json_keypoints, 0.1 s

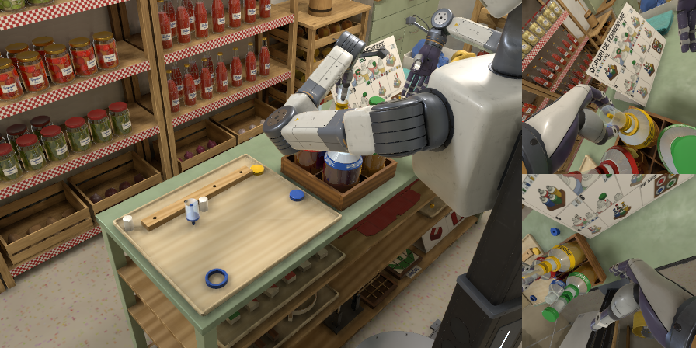R 577 -224 269, -58 75 -33, 36 -13 -92, 96, tips 15 -12 123, 21 106 124, 4 106 125, -13 107 122, -28 104 102. L 611 9 258, 0 -3 -100, -94 34 -1, 28, tips 14 -24 124, 23 -68 126, 7 -66 125, -10 -43 56, -22 -42 51. Base. Camera -549 753 963, 74 -30 -61, -37 -93 0
{"right": {"points": [645.6, -313.2, 309.2, 555.4, -216.0, 322.6, 597.7, -231.2, 215.7], "thumb": [15.0, -12.0, 123.1], "index": [21.1, 105.7, 124.2], "middle": [4.0, 106.2, 125.3], "ring": [-12.5, 106.7, 121.6], "little": [-28.1, 104.4, 102.2]}, "left": {"points": [610.6, 12.2, 378.5, 588.2, 17.4, 258.2, 633.6, 0.9, 258.8], "thumb": [14.2, -23.7, 124.1], "index": [23.4, -68.2, 125.6], "middle": [6.6, -65.8, 125.5], "ring": [-10.1, -43.5, 55.6], "little": [-21.8, -41.6, 50.9]}, "base": [0.0, 0.0, 0.000]}

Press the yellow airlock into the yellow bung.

{"right": {"points": [645.1, -312.7, 309.5, 554.9, -215.5, 322.8, 597.2, -230.9, 215.9]}, "left": {"points": [609.7, 12.6, 378.4, 593.9, 15.4, 258.3, 626.1, 3.6, 258.7], "thumb": [14.7, -29.3, 122.6], "index": [22.9, -64.7, 124.6], "middle": [6.5, -63.9, 124.4], "ring": [-10.4, -43.0, 56.0], "little": [-21.1, -40.8, 51.7]}, "base": [0.0, 0.1, 0.000]}
